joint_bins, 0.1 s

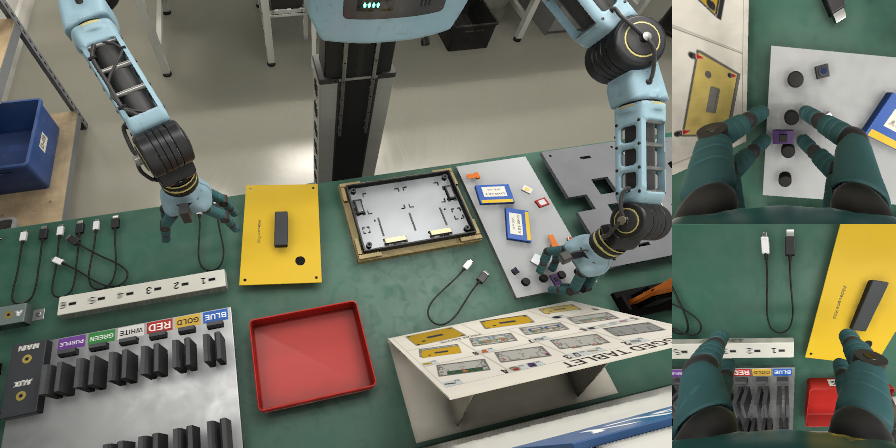R joints 74 92 -98 114 80 -68 -66, 358 -421 941, 0 0 -100, 0 100 0, 112, tips 19 -66 131, 19 66 131, -19 66 131, -19 -66 131. L joints 67 37 -97 48 -75 59 -171, 560 301 835, 2 -23 -97, -100 -8 0, 30, tips 19 23 131, 19 -23 131, -19 -23 131, -19 23 131. Torso joints 801. Base. Camera 801 -273 1631, -49 14 -86, 20 98 5

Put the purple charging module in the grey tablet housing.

128 128 128 128 128 128 128 255 128 128 128 128 128 128 128 128 128 128 128 128 128 128 128 128 128 128 128 48 128 128 128 128 128 128 128 128 128 128 128 128 128 128 128 128
